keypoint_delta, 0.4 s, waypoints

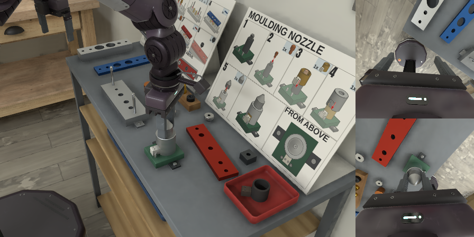R -23 523 653, 0 100 1, -39 1 -92, 33. L -397 482 1102, 0 100 0, 85 0 -53, 110. Base. Camera 611, 1 60 80, 100 -1 0

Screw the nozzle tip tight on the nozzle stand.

R500500500508499516493501485 L500500500500500501500500501 B500500500
